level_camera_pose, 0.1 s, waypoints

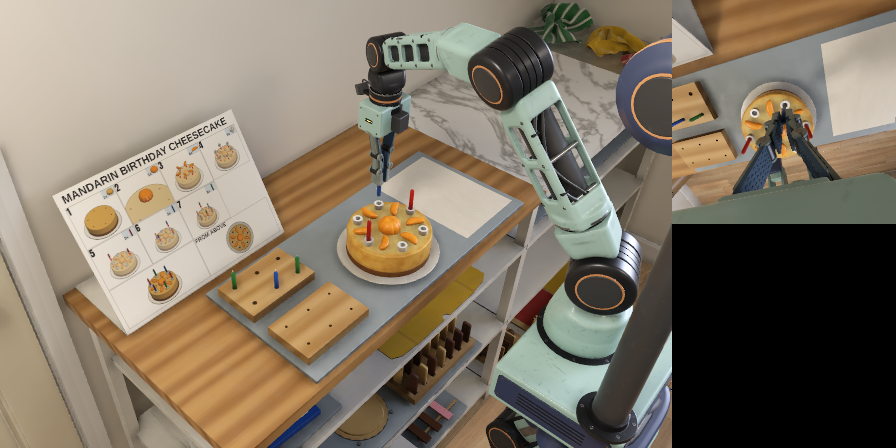R 103 845 1160, 0 100 0, 68 0 73, 8. Base. Camera 1016, 1 65 76, 100 -1 0
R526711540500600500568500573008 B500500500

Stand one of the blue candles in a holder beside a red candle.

R526716540500600500568500573000 B499500500
